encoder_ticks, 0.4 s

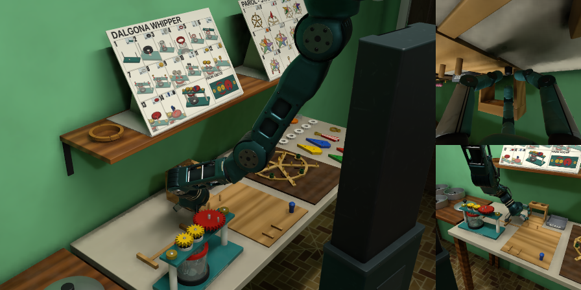R joints -26 19 46 -43 -79 16, 532 51 838, 73 -26 -63, 59 71 38, 26, tips 0 -21 152, 19 11 152, -19 11 153. Torso joints 832. Base. Camera -525 797 1698, 68 -57 -45, -64 -77 0
1747,2259,2574,1560,1148,2228,26,0,-21,152,19,11,152,-19,11,153,832,0,0,2048

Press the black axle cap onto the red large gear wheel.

1753,2282,2522,1554,1174,2244,25,0,-21,152,18,11,152,-18,10,153,832,0,0,2048
